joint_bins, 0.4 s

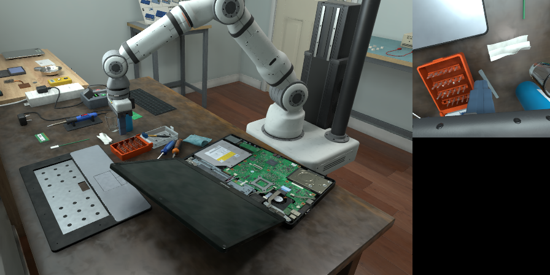R joints 17 36 85 0 59 -12, 637 -181 47, 1 -1 -100, -9 -100 0, 0. Torso joints 305. Base. Camera 945 730 546, -50 -71 -49, -82 57 2

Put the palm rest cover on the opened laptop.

128 120 116 128 149 124 108 128 128 128 128
